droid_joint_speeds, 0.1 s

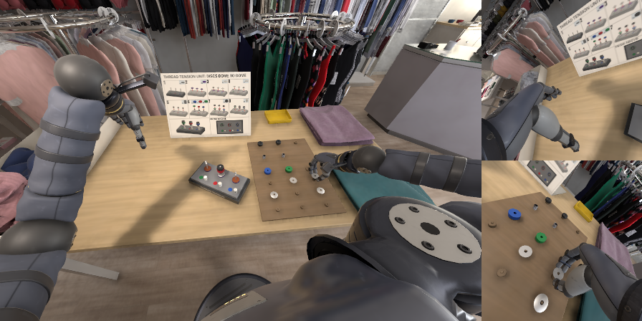R joints 76 118 -104 131 47 -37 49, 318 -481 37, 0 0 -100, 97 -25 0, 20, tips 15 29 124, 23 65 126, 6 63 125, -10 42 59, -22 40 54. L joints 67 7 -38 92 24 -111 41, 609 47 237, 0 0 -100, -100 0 0, 96, tips 15 12 123, 21 -106 124, 4 -106 125, -13 -107 122, -28 -104 102. Torso joints 653. Base. Camera 120 -38 544, 59 -32 -74, -47 -88 0

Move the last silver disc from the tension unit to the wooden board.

[0.01, -0.01, -0.05, 0.01, -0.07, 0.01, 0.05, 0.95, -0.004, -0.013, 0.000, 0.003, 0.011, 0.002, 0.000, 0.011, 0.004, 0.001, -0.005, 0.011, 0.009, 0.000, 0.016, 0.00, 0.00, 0.00, 0.00, 0.00, 0.00, 0.00, 0.00, 0.000, 0.000, 0.000, 0.000, 0.000, 0.000, 0.000, 0.000, 0.000, 0.000, 0.000, 0.000, 0.000, 0.000, 0.000, 0.000, 0.000, 0.000, 0.00]
